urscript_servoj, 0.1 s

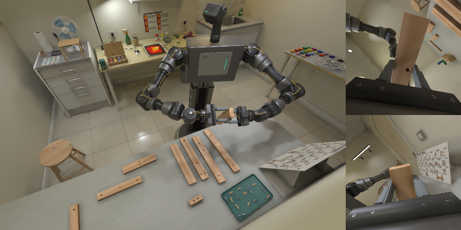R joints 62 37 -64 102 -23 25 -83, 536 -9 361, 0 100 0, 87 0 -49, 47. L joints 61 40 -78 106 -10 24 94, 501 3 299, 0 -100 0, 87 0 -49, 47. Torso joints 786. Base. Camera 1102 -325 975, -69 2 -73, 5 100 -2
servoj([1.0868, 0.6450, -1.1125, 1.7869, -0.4065, 0.4449, -1.4418]) # right
rq_move(146) # right
servoj([1.0622, 0.6928, -1.3528, 1.8535, -0.1801, 0.4117, 1.6443]) # left
rq_move(145) # left
set_torso([0.786])
set_base([0.000, 0.000, 0.0000])

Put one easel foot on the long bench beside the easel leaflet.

servoj([1.0857, 0.6465, -1.1129, 1.7901, -0.4054, 0.4435, -1.4422]) # right
rq_move(92) # right
servoj([1.0624, 0.6925, -1.3531, 1.8530, -0.1805, 0.4113, 1.6456]) # left
rq_move(167) # left
set_base([0.000, 0.000, -0.0003])
